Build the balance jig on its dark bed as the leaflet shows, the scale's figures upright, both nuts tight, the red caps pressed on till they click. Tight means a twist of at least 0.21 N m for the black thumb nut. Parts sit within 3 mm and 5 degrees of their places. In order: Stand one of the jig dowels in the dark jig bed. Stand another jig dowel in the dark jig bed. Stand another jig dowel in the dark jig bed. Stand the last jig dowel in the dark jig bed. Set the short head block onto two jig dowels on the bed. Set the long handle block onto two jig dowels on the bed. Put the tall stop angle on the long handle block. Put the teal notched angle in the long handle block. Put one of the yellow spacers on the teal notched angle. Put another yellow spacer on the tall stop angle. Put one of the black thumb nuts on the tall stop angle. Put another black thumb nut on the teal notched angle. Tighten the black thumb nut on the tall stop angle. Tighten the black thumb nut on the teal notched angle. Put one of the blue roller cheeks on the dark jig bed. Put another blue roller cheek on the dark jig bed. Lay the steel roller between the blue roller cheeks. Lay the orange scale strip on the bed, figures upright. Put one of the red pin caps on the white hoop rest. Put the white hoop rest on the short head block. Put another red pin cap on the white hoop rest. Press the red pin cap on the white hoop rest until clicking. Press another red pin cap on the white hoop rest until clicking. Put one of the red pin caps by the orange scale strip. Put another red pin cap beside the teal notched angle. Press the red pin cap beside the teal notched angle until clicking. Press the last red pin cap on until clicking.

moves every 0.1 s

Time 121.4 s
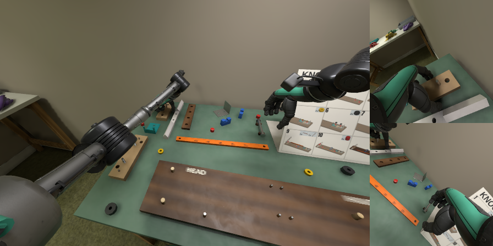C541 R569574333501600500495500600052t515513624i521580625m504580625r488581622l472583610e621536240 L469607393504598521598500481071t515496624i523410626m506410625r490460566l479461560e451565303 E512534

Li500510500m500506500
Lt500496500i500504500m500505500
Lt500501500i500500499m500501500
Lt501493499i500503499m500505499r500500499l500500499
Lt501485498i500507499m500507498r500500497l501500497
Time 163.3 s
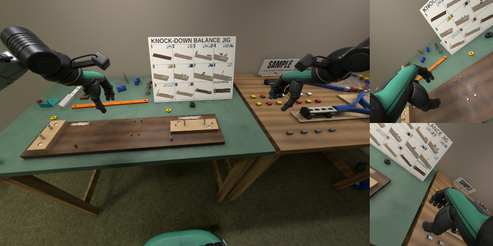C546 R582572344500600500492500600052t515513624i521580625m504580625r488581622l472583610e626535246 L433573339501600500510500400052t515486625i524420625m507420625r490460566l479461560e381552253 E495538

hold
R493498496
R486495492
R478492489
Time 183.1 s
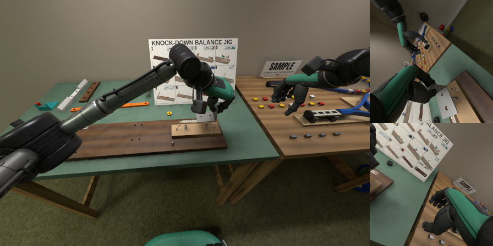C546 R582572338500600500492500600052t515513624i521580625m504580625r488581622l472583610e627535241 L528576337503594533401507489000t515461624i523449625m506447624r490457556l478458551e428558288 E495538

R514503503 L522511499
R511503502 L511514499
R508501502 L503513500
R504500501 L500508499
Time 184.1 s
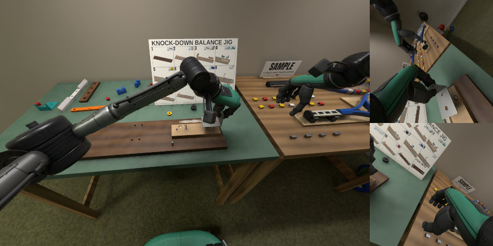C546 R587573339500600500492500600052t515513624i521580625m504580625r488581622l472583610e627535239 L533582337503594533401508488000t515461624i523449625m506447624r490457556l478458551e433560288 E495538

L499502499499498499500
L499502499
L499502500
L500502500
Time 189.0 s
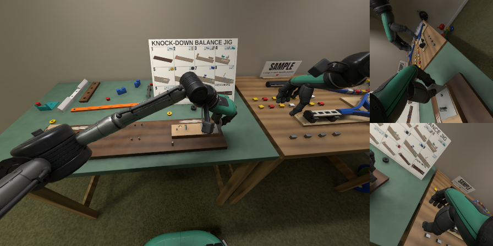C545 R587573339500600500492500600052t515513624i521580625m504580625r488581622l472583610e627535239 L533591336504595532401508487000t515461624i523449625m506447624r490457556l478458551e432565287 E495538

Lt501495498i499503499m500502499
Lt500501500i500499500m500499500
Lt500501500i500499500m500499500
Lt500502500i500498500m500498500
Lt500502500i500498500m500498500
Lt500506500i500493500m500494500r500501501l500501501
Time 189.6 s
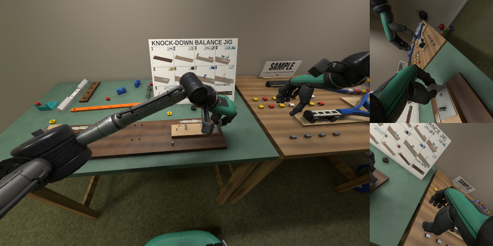C546 R586573339500600500492500600052t515513624i521580625m504580625r488581622l472583610e627535239 L532591336504595532401508487003t514463624i523446626m507444625r490457556l478458551e432565286 E495538

Lt501511500i500488499m500489500r500501502
Li500488500r500502506l501502505
Lt501506500r500501504l501501504
Lm500497501l501501506
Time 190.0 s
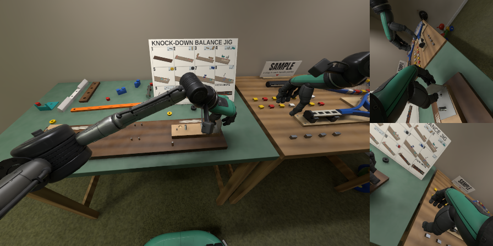C546 R587573339500600500492500600052t515513624i521580625m504580625r488581622l472583610e627535239 L532591336504595532401508487023t515473624i523435625m507434625r490459560l478460554e432565286 E495538

Lr500502503
Lr500502503l500501504
Lr500501503l500500502
L500500500r500500502l500500501
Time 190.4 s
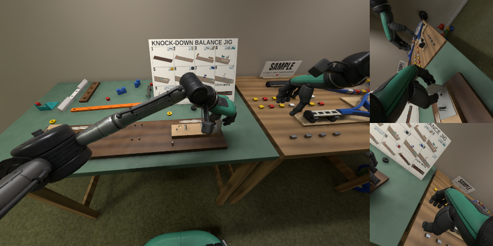C546 R587573339500600500492500600052t515513624i521580625m504580625r488581622l472583610e627535239 L532591336504595532401508487026t515474624i523433625m507432626r490461564l478461559e432565286 E495538

hold
Lr500499501
Lr500499501
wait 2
L500493499
L500486499
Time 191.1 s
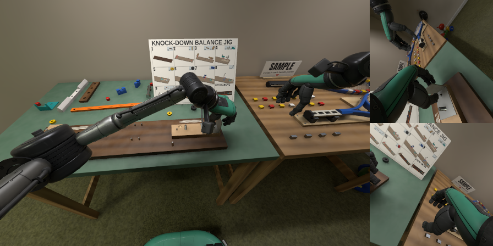C546 R587573339500600500492500600052t515513624i521580625m504580625r488581622l472583610e627535239 L532591336504595531401508487026t515474624i523433625m507432626r490460566l478461559e432564286 E495538

L500478499
L498474499t500501501i501499500m500499500
L495471499
L493471499t500502500i500498500m500498500
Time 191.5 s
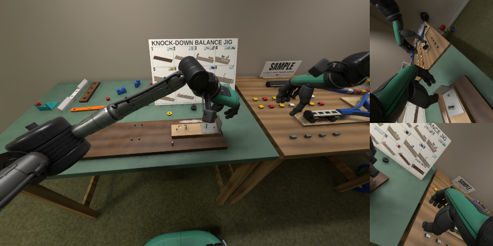C546 R586573339500600500492500600052t515513624i521580625m504580625r488581622l472583610e627535239 L532580336504595532401508487027t515475625i524432625m507432626r490460566l478461559e432560288 E495538

L491472499i500498500
L491474499
L493480499500500500500t500501500
L495486500
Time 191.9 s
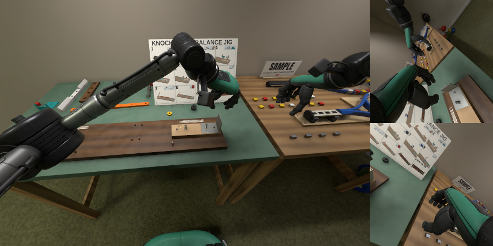C546 R587573339500600500492500600052t515513624i521580625m504580625r488581622l472583610e627535239 L528570336504595532401509487030t515476624i524430625m507430626r490460566l478461559e430556289 E495538

hold
L499498500
hold
hold
B501504500
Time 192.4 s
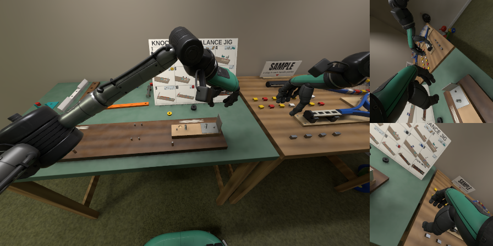C546 R586573339500600500492500600052t515513624i521580625m504580625r488581622l472583610e627535239 L527568336504595532401508487031t515476624i524430625m507430626r490460566l478461559e430555289 E495538

B504515500
B509530500
B514543500
B516550500
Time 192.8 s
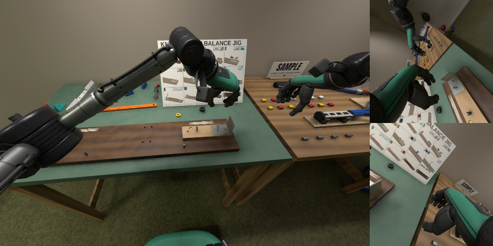C545 R586573339500600500492500600052t515513624i521580625m504580625r488581622l472583610e629535239 L527568336504595532401508487031t515476624i524430625m507430626r490460566l478461559e432555289 E495538

B516551500
B514546500
B511535500
B506520500
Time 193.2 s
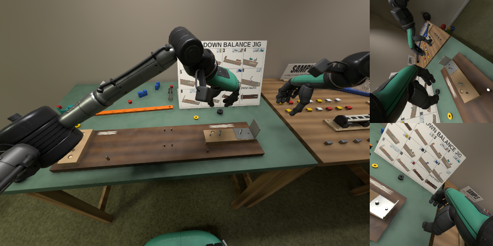C546 R587572339500600500492500600052t515513624i521580625m504580625r488581622l472583610e629535239 L528568336504595532401509487031t515476624i524430625m507430626r490460566l478461559e431555289 E495538

hold
hold
hold
hold
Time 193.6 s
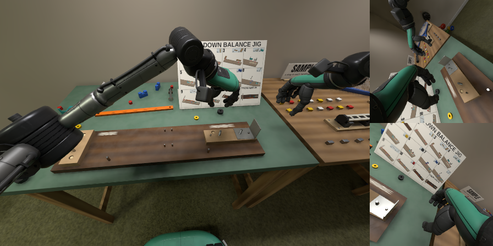C545 R586573339500600500492500600052t515513624i521580625m504580625r488581622l472583610e626535239 L527568336504595532401508487031t515476624i524430625m507430626r490460566l478461559e429555289 E495538

hold
hold
hold
hold
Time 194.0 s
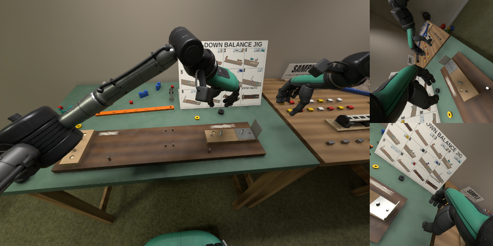C546 R587573339500600500492500600052t515513624i521580625m504580625r488581622l472583610e627535239 L527568336504595532401508487031t515476624i524430625m507430626r490460566l478461559e430555289 E495538

hold
hold
L488500501499497499500
L475500503498493499500
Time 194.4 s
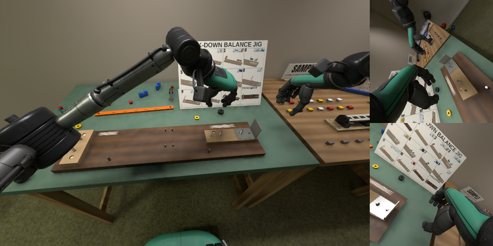C546 R586573339500600500492500600052t515513624i521580625m504580625r488581622l472583610e627535239 L524568336504595531402509484031t515476624i524430625m507430626r490460566l478461559e429555289 E495538

L463501504497489499500
L456502505496487499500
L451502506496486498500
L449502507496485498500
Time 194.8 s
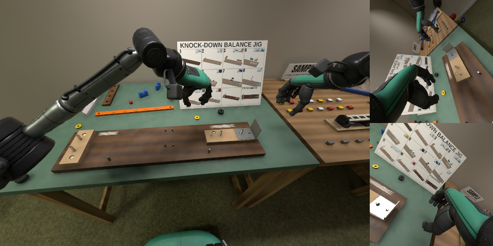C546 R587573339500600500492500600052t515513624i521580625m504580625r488581622l472583610e627535239 L506569338501596527407510465031t515476624i524430625m507430626r490460566l478461559e416558284 E495538

L448502508495485499500
L448502508495485499500
L448502507495485498500
L448502507495485498500e471497479
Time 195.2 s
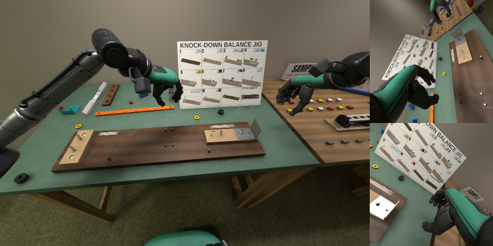C546 R587573339500600500492500600052t515513624i521580625m504580625r488581622l472583610e627535239 L483570341499598520417510445031t515476624i524430625m507430626r490460566l478461559e403559276 E495538

L448502507496485499500e473495479
L447503508496485499500e475496479
L447504508495485498500e478497479
L447503508495485498500e480495479
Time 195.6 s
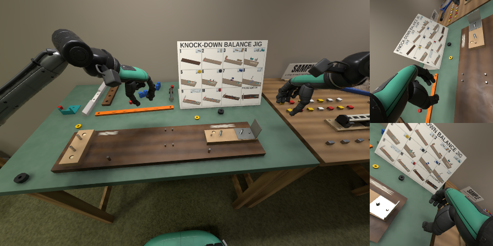C546 R587573339500600500492500600052t515513624i521580625m504580625r488581622l472583610e627535239 L461571344498599513431508428031t515476624i524430625m507430626r490460566l478461559e392558266 E495538

L448501507495485499500
L448501506496485499500
L448502506496485499500
L447503507496485498500
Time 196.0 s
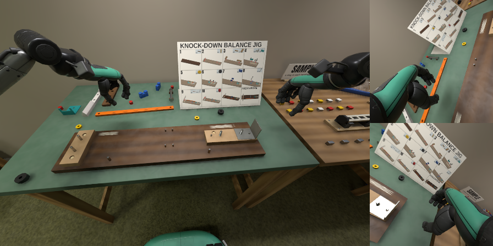C545 R587573339500600500492500600052t515513624i521580625m504580625r488581622l472583610e627535239 L439573346498600506449504414031t515476624i524430625m507430626r490460566l478461559e385556258 E495538

L448503508496486498500
L448503509497486499500
L449504511497486500500
L449505512498486500500
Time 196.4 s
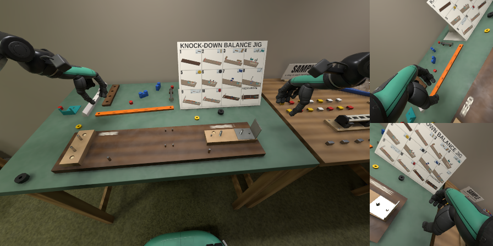C545 R587573339500600500492500600052t515513624i521580625m504580625r488581622l472583610e627535239 L417574350500600501468501405031t515476624i524430625m507430626r490460566l478461559e381554253 E495538

L449505512499486500500
L449507512499487500500
L449507513500487500500
L449508514500487500500e500496502
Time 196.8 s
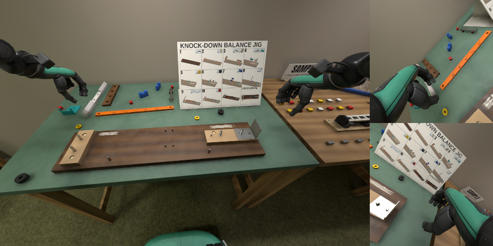C545 R587573339500600500492500600052t515513624i521580625m504580625r488581622l472583610e627535239 L395577356500600500487500401031t515476624i524430625m507430626r490460566l478461559e380553252 E495538

L450508514500488501500
L451508515501488501500
L452509515501488501500
L453511515501488501500i500501500m500501500
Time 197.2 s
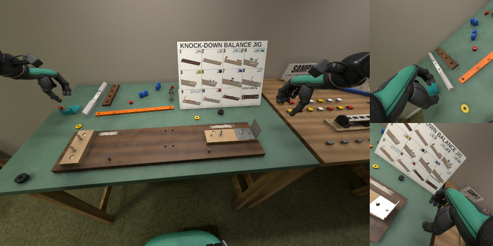C545 R587573339500600500492500600052t515513624i521580625m504580625r488581622l472583610e627535239 L376581361500600500503500400031t515476624i524430625m507430626r490460566l478461559e382552255 E495538

L462517513500491501500t500495499i500503499m499503499
L472523510500495501500t500498500i500502500m500502500
L482523507t500496500m500502500
L489519505t501493499i499503500m500504499r500500498l500500498
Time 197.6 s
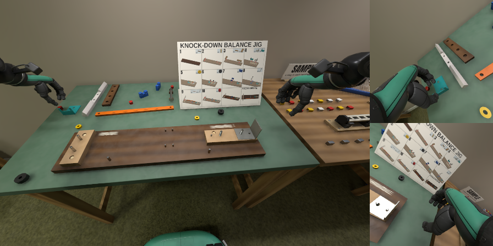C546 R587573339500600500492500600052t515513624i521580625m504580625r488581622l472583610e627535239 L363589365500600499511499401026t515474624i524432625m506433625r490460566l478461559e386553261 E495538

L495511503t500499500i500501500m500501500r500500501l501500500
Lt500502500m500499500r500500501
Li500499500l500500501
Li500499500
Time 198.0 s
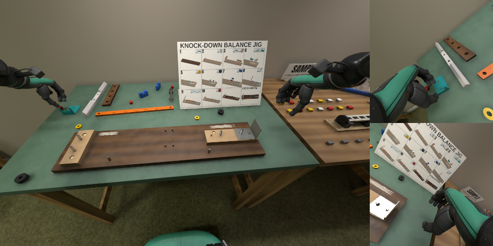C545 R587573339500600500492500600052t515513624i521580625m504580625r488581622l472583610e627535239 L362592366500600500511500401025t515473624i524433625m506433625r490460566l479461559e387553262 E495538

L500500500
L500503500
L500506500
L501509500t500496499i500502499m500502499r500500499
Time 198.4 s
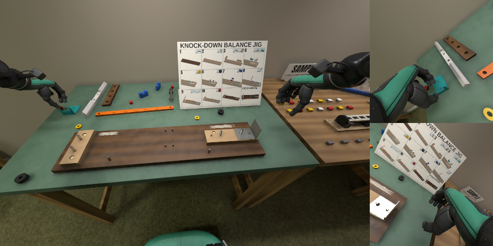C545 R587573339500600500492500600052t515513624i521580625m504580625r488581622l472583610e627535239 L362594366499600500511500401026t515474624i524433625m506433625r490460566l478461559e387554262 E495538

L501511499t500499500i500501500m500502500r500500499
L500513499501500500500t500497500i500501500
L499514500t500493499i500503500m500503499r500500498l501500498
L500514500t500500501i500499500m500501500r500500501l501500500
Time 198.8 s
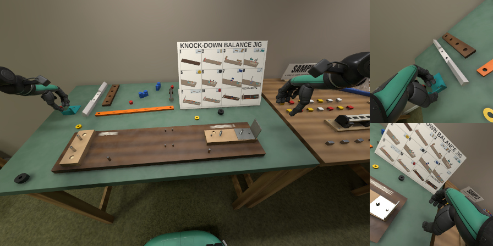C545 R587573339500600500492500600052t515513624i521580625m504580625r488581622l472583610e627535239 L362600366500600501511501401018t515468623i524436625m506436624r490460565l479461558e387556261 E495538

L501514500t500495499i500503499m500503499r500500499l500500499
L500512500t500504501i500499501m500498501r500500502l500500501
L500510500i500500501m500499501r500500501
L500508500t500503501
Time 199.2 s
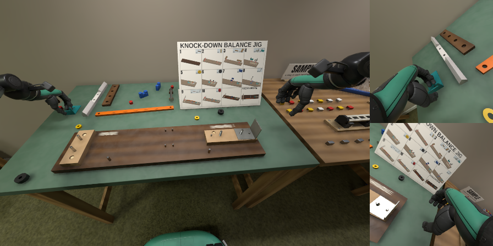C545 R587573339500600500492500600052t515513624i521580625m504580625r488581622l472583610e627535239 L362605366500600501511501401021t515471624i524435626m506435625r490460566l479461559e388558261 E495538

L500507500
hold
hold
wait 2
Lt500496500i500504500m500503500
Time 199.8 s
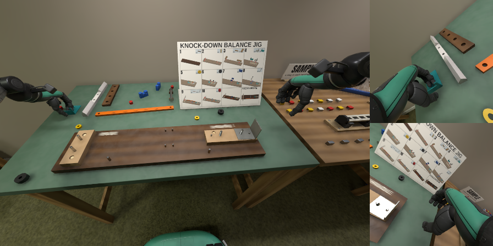C545 R587573339500600500492500600052t515513624i521580625m504580625r488581622l472583610e627535239 L362606366500600501511501401021t515471625i524435626m507435626r490460566l479461559e388559261 E495538

Lt500494500i500506500m500506500
Li500507500
Lt500495500i500507500m500506500
Lt500495500i500507500m500506500
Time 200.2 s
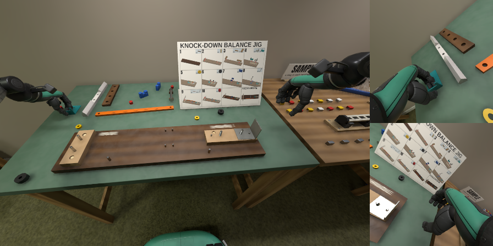C545 R587573339500600500492500600052t515513624i521580625m504580625r488581622l472583610e627535239 L362606366500600501511501401009t515465625i524442626m507441626r490460566l479461559e388559261 E495538

Lt500495500i500507500m500506500
Lt500495499i500506499m500506499
Lt500496500i500503499m500505500
Lt501491497i499506498m499504498r500500499
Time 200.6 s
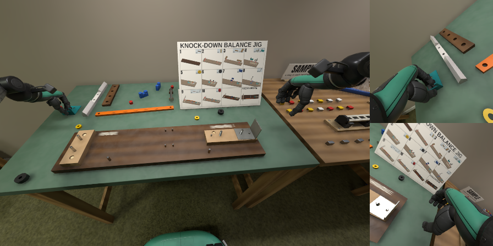C545 R587573339500600500492500600052t515513624i521580625m504580625r488581622l472583610e627535239 L362606366500600501511501401000t515462625i524447626m507447626r490460566l479461559e388559261 E495538

Lt502482493i497509496m499507496r500500497l500500497
Lt503476489i496512495m499510493
Lr500500497l501500497
Lt503477490i497513495m499511494r500500497l501499498
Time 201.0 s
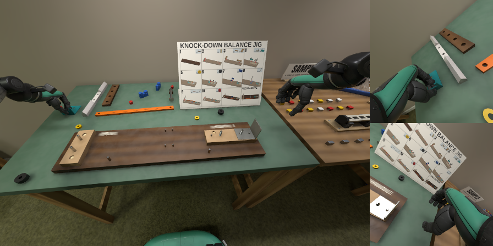C545 R587573339500600500492500600052t515513624i521580625m504580625r488581622l472583610e627535239 L362606366500600501511501401000t515460624i523448626m507447625r490460563l479461556e388559261 E495538

Ll501499498
Lr500500497l500500498
Lr500500497l500500498
hold
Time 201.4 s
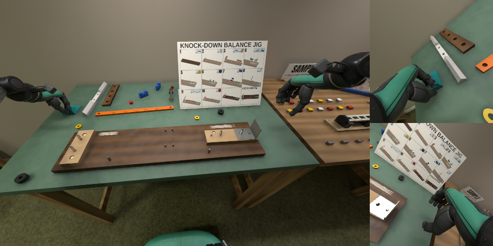C545 R587573339500600500492500600052t515513624i521580625m504580625r488581622l472583610e627535239 L362606366500600501511501401000t515460624i524448626m507447625r490460560l479460554e388559261 E495538

Lr500499497l500499498
hold
L500498500
L500490500r500499499l500499499
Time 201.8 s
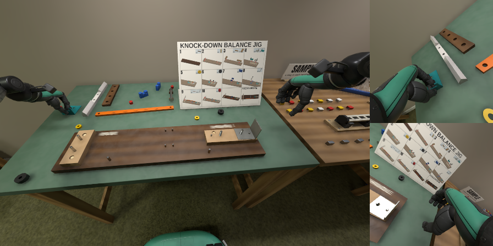C545 R587573339500600500492500600052t515513624i521580625m504580625r488581622l472583610e627535239 L362605366500600501511501401000t515460624i524448626m507447625r490459557l479459552e388559261 E495538

L500479499
L501468499
L505463498500501500500r499499499e494486498
L515464494500505500500e491488493
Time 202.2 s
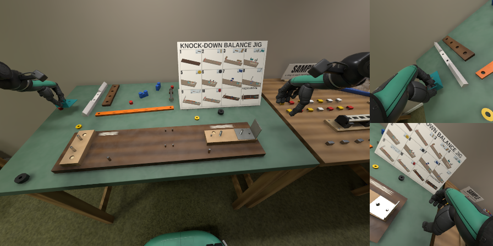C545 R587573339500600500492500600052t515513624i521580625m504580625r488581622l472583610e627535239 L363592365499600501510501401000t515460624i524448626m507447625r490458556l478458551e386555261 E495538

L525470489500509499500e489493488
L534480486499512499500
L539486485499514500500
L541488484499515500500
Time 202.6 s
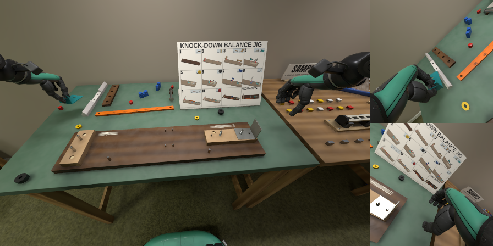C545 R587573339500600500492500600052t515513624i521580625m504580625r488581622l472583610e627535239 L378584360499600500492500400000t515460624i524449626m507447625r490458556l478458551e382553254 E495538

L541489483500514499500
L541490483500514499500
L541490483499515499500
L541490483499515499500
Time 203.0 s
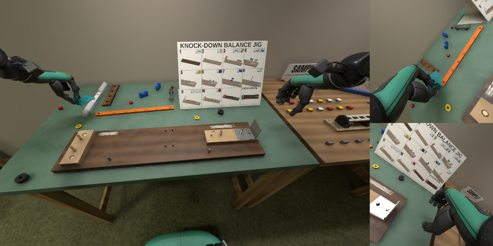C545 R587573339500600500492500600052t515513624i521580625m504580625r488581622l472583610e627535239 L393580353499600500475500403000t515460624i524449626m507447625r490458556l478458551e379553250 E495538

L541491484499514499500
L542493486499514499500
L543494487500514499500e500499501
L543497488500513499500
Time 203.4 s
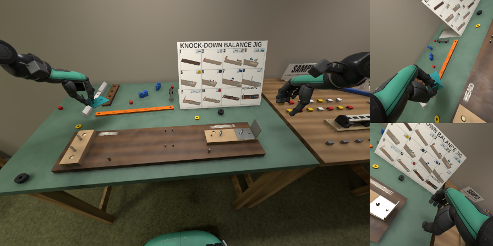C545 R587573339500600500492500600052t515513624i521580625m504580625r488581622l472583610e627535239 L411577347500600500456500410000t515460624i524449626m507447625r490458556l478458551e379553249 E495538

L543499489500512500500
L545499490500512500500
L545499491500512500500
L544499491499512499500
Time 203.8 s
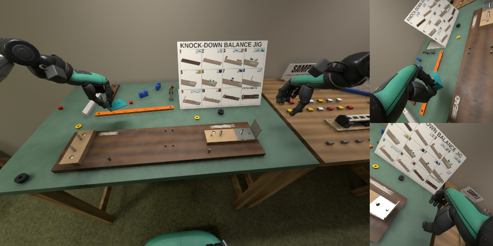C546 R587573339500600500492500600052t515513624i521580625m504580625r488581622l472583610e627535239 L432577343499600500439500421000t515460624i524449626m507447625r490458556l478458551e381555252 E495538

L544499491499512499500
L544499491500512499500
L544500491500512500500
L544500491500512500500
